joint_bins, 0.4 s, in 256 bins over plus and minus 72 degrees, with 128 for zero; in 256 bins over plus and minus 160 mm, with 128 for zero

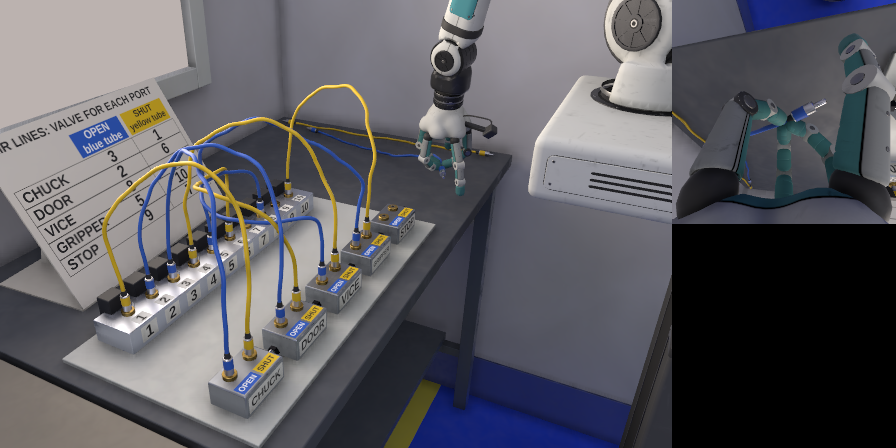R joints 33 39 123 -25 11 -36, 428 -262 934, 8 -14 -99, 89 46 0, 3, tips 0 -9 134, 89 -29 145, 6 8 134, -6 8 134, -92 -30 144. Torso joints 840. Base. Camera 54 900 1442, 42 -77 -47, -88 -47 -1

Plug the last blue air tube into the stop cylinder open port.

114 126 135 89 129 201 0 128 128 128 128 128 128 128 128 129 128 128 128 130 129 128 128 128 128 128
